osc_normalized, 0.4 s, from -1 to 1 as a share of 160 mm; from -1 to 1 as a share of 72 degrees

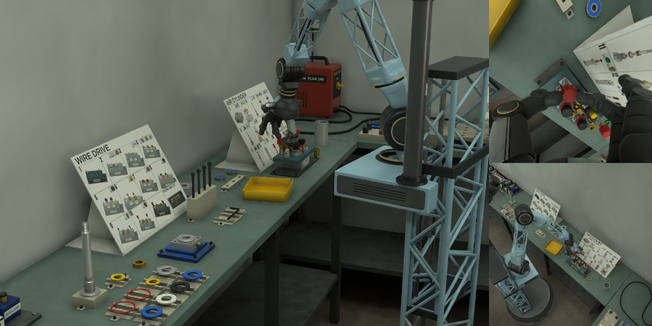R 576 -107 127, 19 -9 -98, 87 -44 21, 21, tips 0 -25 157, 30 94 176, 0 19 160, -30 95 176. Base. Camera -811 2098 809, 55 -78 -28, -82 -57 -1

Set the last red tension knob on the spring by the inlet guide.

[-0.010, -0.008, -0.004, 0.001, 0.002, -0.440, 0.92, 0.000, 0.000, 0.000, 0.000, 0.000, 0.000, 0.000, 0.000, 0.000, 0.000, 0.000, 0.000, 0.000, 0.000, 0.000]
